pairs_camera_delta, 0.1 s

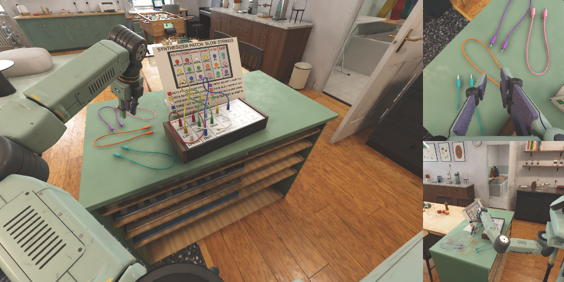R -305 -108 622, -38 55 74, 39 -63 67, 25. Base. Head -26 43. Camera 471, 0 -73 -68

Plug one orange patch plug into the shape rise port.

position x=+27 y=+13 z=+35 rotation rx=-2.2 ry=-1.3 rz=-12.8 | base forward=+0 left=+0 turn_left=+0.0
